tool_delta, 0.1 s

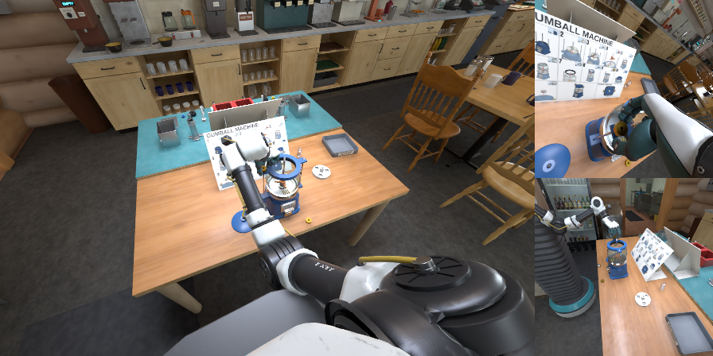R -16 551 545, -1 100 0, 36 0 93, 35, tips 15 21 124, 24 72 125, 6 71 125, -10 40 66, -22 39 59. Base. Head -25 48. Camera 839, 0 74 67, 100 0 0

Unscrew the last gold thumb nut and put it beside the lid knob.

R502501500500499562501t499500500i500500500m500500500r500500500l500500500 B500500500 E501500
